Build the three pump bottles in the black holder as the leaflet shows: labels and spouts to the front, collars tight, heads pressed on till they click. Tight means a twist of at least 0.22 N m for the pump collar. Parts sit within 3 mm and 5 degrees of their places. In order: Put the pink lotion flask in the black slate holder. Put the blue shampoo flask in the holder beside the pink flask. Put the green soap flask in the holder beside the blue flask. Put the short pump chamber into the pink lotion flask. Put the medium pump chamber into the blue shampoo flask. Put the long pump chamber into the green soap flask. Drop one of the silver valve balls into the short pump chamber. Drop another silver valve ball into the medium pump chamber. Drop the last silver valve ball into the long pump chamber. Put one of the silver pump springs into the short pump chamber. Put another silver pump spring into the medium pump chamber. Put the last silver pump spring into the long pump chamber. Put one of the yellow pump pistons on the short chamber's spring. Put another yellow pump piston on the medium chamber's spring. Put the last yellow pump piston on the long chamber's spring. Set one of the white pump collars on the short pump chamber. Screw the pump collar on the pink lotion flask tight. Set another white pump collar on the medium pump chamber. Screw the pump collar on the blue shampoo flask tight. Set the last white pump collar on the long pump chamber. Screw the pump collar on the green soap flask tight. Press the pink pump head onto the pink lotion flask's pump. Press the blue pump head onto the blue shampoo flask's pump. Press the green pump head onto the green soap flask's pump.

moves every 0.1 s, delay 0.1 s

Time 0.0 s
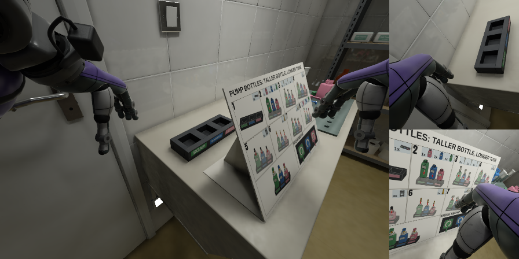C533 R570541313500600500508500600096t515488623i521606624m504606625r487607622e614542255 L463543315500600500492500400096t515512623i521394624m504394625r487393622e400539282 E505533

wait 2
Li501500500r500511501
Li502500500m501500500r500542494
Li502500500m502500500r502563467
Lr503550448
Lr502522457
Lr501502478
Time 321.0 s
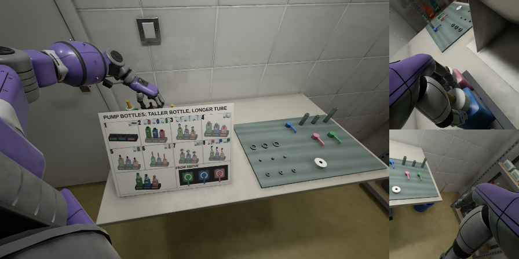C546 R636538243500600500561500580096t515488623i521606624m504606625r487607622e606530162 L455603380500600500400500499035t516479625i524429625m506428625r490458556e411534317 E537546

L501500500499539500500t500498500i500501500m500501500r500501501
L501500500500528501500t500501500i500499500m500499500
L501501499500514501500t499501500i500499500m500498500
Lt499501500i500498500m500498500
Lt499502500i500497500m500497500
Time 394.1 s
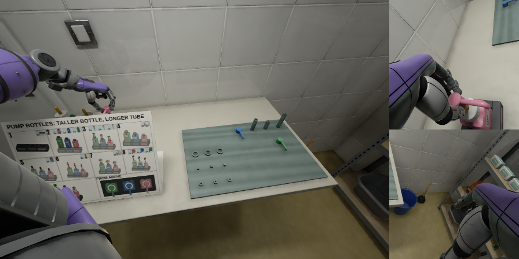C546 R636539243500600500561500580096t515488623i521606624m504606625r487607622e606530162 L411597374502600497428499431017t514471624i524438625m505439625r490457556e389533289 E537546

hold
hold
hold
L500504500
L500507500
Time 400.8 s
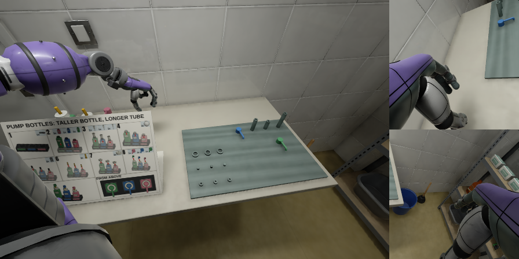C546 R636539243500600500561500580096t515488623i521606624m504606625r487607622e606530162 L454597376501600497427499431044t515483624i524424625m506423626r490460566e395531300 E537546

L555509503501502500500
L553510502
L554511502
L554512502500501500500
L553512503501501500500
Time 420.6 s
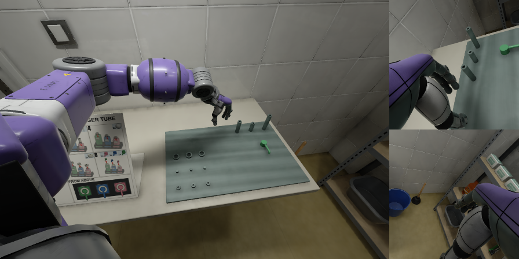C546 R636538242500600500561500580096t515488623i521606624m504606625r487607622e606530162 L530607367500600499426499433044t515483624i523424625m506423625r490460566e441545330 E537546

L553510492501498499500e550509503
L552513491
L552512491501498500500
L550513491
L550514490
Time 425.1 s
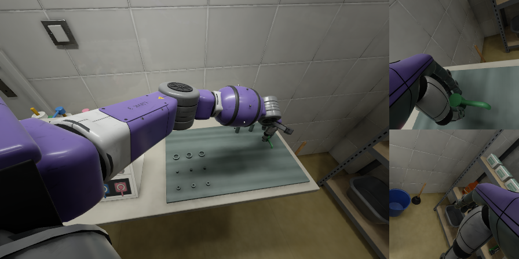C546 R636538243500600500561500580096t515488623i521606624m504606625r487607622e606530162 L578624359500600500429500430018t515472624i523439625m506439625r490457556e490556323 E537546

Li498513496
Lt502477492i498513495
B498502500
B491505500
Lt503477492m499511495 B482511500
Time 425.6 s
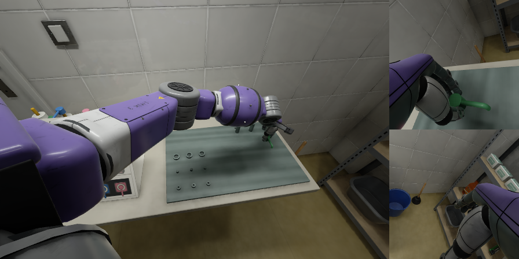C546 R636539243500600500560500580096t515488623i521606624m504606625r487607622e606530162 L578624359500600500429500430017t514472624i523439625m506439625r490457556e490556323 E537546

B472517500
L497498499t503476492i498514495 B463522499
B456526499
B451530500
B448532500
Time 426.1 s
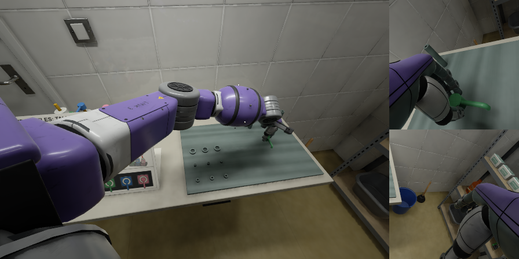C546 R636539243500600500560500580096t515488623i521606624m504606625r487607622e609530163 L578624359500600500429500430017t514471624i524439625m505439625r490457556e493556324 E537546

B445534499
B444534499
B446532500
B448531500
B453529499
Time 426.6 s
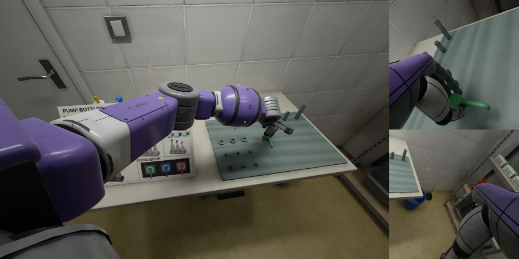C546 R636538243500600500561500580096t515488623i521606624m504606625r487607622e609530163 L578624359500600500429501430017t514471624i524439625m505439625r490457556e494556324 E537546

B458525499
B465521500
B473516500
B482511500
B492505500
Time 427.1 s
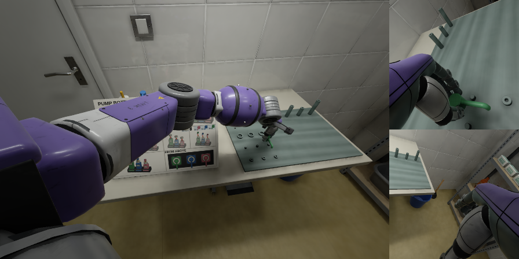C546 R636538242500600500561500580096t515488623i521606624m504606625r487607622e608530162 L579623359500600501429501430017t514471624i524439625m505439625r490457556e492556324 E537546

hold
hold
hold
hold
hold
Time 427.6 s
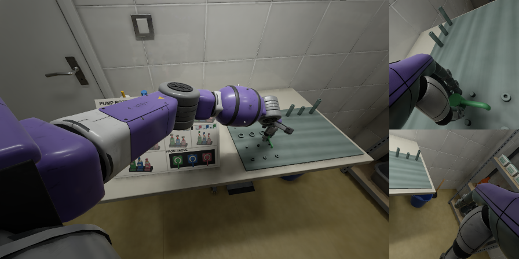C546 R636539243500600500560500580096t515488623i521606624m504606625r487607622e606530162 L578624359500600500429500430017t514471624i524439625m505439625r490457556e490556323 E537546

hold
hold
L492486502
L482471504
L473462506
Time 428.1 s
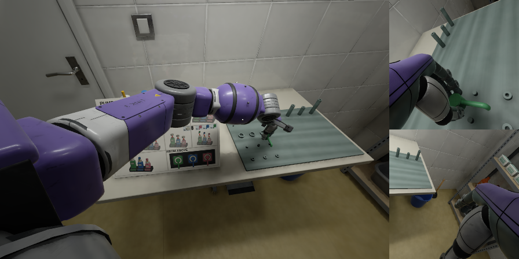C546 R636539243500600500560500580096t515488623i521606624m504606625r487607622e606530162 L576619360500600501429501430017t514471624i524439625m505439625r490457556e488555324 E537546

L468461507
L466458508e462477514
L467459507e464476511
L467458507e466478507
L467459507e467480504
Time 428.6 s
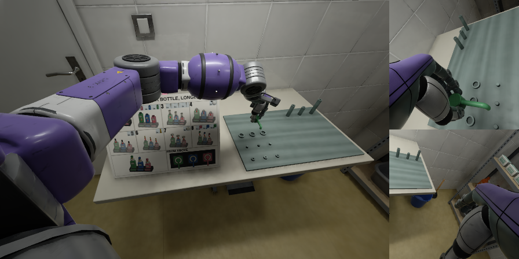C546 R636538242500600500561500580096t515488623i521606624m504606625r487607622e606530161 L561600363501600501429501430017t514471624i524439625m505439625r490457556e469544332 E537546

L467458508499500500500e468479503
L467460508
L466457508
L465458508
L463463508499500501500
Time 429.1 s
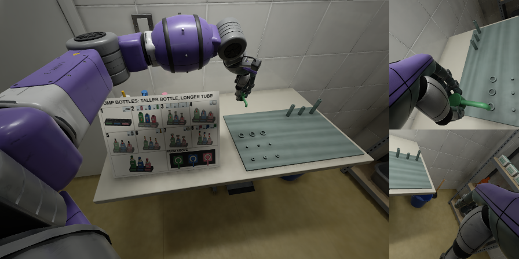C546 R636538242500600500560500580096t515488623i521606624m504606625r487607622e606530162 L543577367501600501429501430017t514471624i524439625m505439625r490457556e451533333 E537546

L459466509
L455474510499500500500
L452482511
L449489512e463495486
L448495512
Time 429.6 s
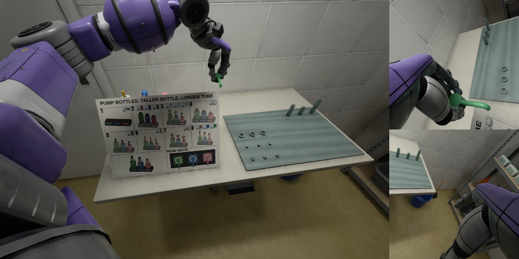C546 R636538242500600500560500580096t515488623i521606624m504606625r487607622e606530162 L517561373501600500429500430017t514471624i524439625m505439625r490457556e433529329 E537546

L449499512499500500500
L450502512
L448502512
L449503511t504476492i497515495
L449505512
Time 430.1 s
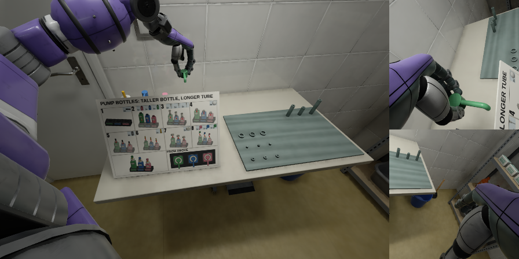C546 R636539243500600500560500580096t515488623i521606624m504606625r487607622e606530161 L488561379501600499429500430017t514471624i524439625m505439625r490457556e415530319 E537546

L450507512499500500500
L450510511
L449513512
L451515511
L451517511499499501500
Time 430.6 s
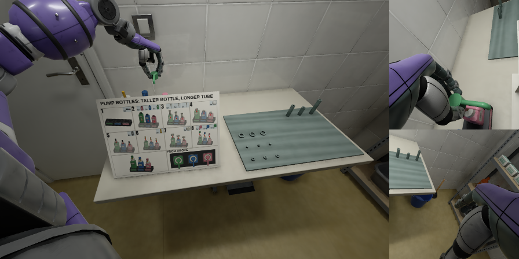C546 R636539243500600500561500580096t515488623i521606624m504606625r487607622e606530161 L461566386501600498429500430017t515472624i524439626m505440625r490457556e404530310 E537546

L451518511
L451518511500500500500
L452517511
L453517511
L460515509
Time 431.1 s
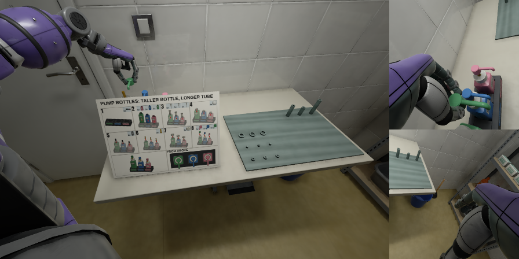C546 R636539243500600500561500580096t515488623i521606624m504606625r487607622e606530162 L434576392501600497429499429017t515472624i524439626m505440625r490457556e400531306 E537546

L469512507
L483506504
L494502501
hold
hold
hold
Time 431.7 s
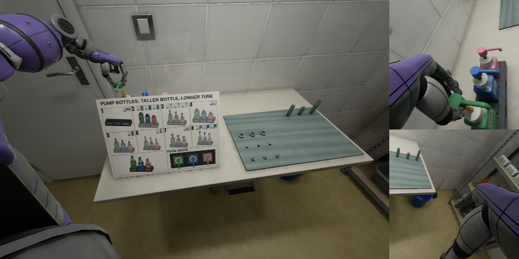C546 R636539243500600500561500580096t515488623i521606624m504606625r487607622e606530162 L423580394501600497429499429017t515472624i524439626m505440625r490457556e401531307 E537546

hold
L501508501500500499500
L502516502
L502516502499500499500
L501511501
L500505500t502476491i497515494m501510495
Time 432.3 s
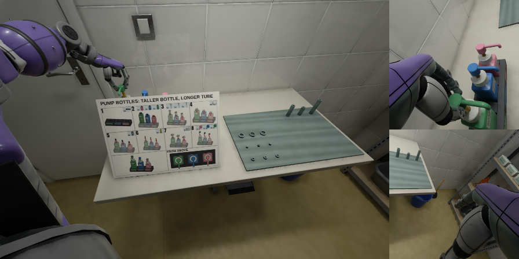C546 R636539243500600500560500580096t515488623i521606624m504606625r487607622e606530161 L423585395502600497429499429017t515472624i524439626m505440625r490457556e402532308 E537546

hold
hold
hold
Lm499509496
hold
